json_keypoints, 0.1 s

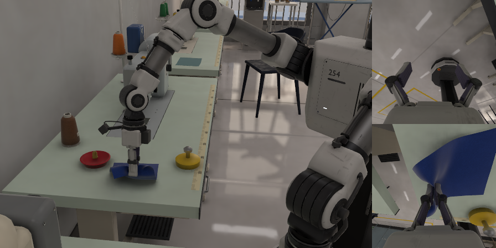R 637 -357 52, 11 11 -99, -74 -65 -16, 1. L 680 248 97, 0 0 -100, 0 -100 0, 96. Camera 1109 481 635, -57 -71 -41, -79 62 1
{"right": {"points": [623.7, -369.5, 170.2, 645.3, -349.7, 53.4, 629.5, -363.7, 50.0]}, "left": {"points": [680.0, 247.9, 217.2, 679.8, 189.9, 97.2, 679.8, 305.9, 97.2]}}

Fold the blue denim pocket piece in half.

{"right": {"points": [611.9, -381.6, 174.5, 638.7, -356.5, 59.9, 624.1, -369.4, 55.4]}, "left": {"points": [680.2, 247.8, 216.9, 679.9, 190.1, 96.8, 680.0, 306.1, 97.1]}}
